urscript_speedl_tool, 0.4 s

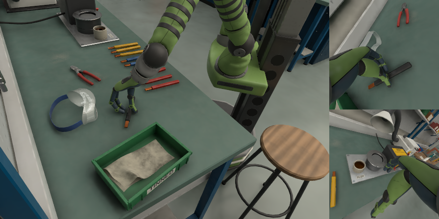R -167 383 1299, 0 100 0, -98 0 21, 118, tips 15 -28 141, 23 110 144, 6 110 144. L -85 582 619, 9 99 -10, 99 -9 -5, 30, tips 15 -18 147, 23 -63 143, 6 -64 144. Camera 599, 6 68 73, 100 -9 0

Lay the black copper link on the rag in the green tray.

speedl(in_tool([0.000, 0.000, 0.000, 0.00, 0.00, 0.00]), a=5) # right
rq_move(0) # right
set_thumb([0.000, 0.000, 0.000]) # right
set_index([0.000, 0.000, 0.000]) # right
set_middle([0.000, 0.000, 0.000]) # right
speedl(in_tool([0.000, 0.000, 0.000, 0.00, 0.00, 0.00]), a=5) # left
rq_move(252) # left
set_thumb([0.003, -0.034, 0.000]) # left
set_index([-0.003, 0.024, -0.008]) # left
set_middle([0.000, 0.013, -0.005]) # left
